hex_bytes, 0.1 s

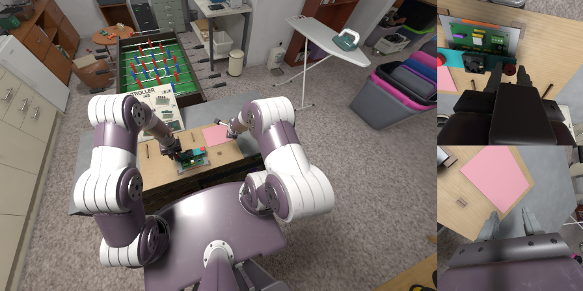R 62 672 488, -10 87 49, 18 -47 87, 50. L -234 718 356, 0 100 0, -95 0 -30, 34. Base. Camera 808, 0 86 51, 100 0 0

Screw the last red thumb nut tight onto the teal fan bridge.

8008008008008008007887FC80580580280355DA25800800800
